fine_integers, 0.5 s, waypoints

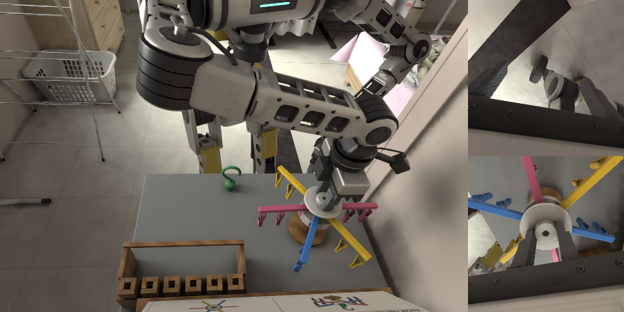R 459 -37 943, 0 0 -100, 92 -38 0, 31. L 219 250 642, 0 0 -100, 26 -97 0, 110. Base. Camera 642 -372 1405, -57 34 -74, 43 90 7
45854,-3736,94267,-26093,-17427,-46,3072,21854,25045,64192,31137,4093,14,11000,0,0,0

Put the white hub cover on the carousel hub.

45859,-3723,92919,-26095,-17425,-49,2073,21853,25046,64192,31137,4093,14,11000,-4,-5,-2
